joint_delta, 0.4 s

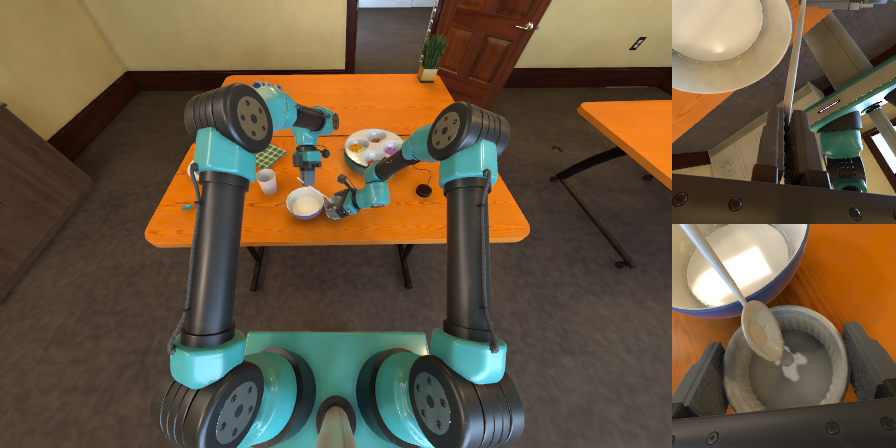R joints -4 59 95 79 31 37, 624 5 40, 25 78 -58, 95 -31 0, 89. L joints -15 56 76 -5 90 156, 618 100 175, -61 -1 -79, -59 -66 47, 6. Camera 42 0 750, 57 0 -82, 0 -100 0

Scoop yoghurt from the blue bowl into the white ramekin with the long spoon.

R500500500500500500490 L503441576454402402494
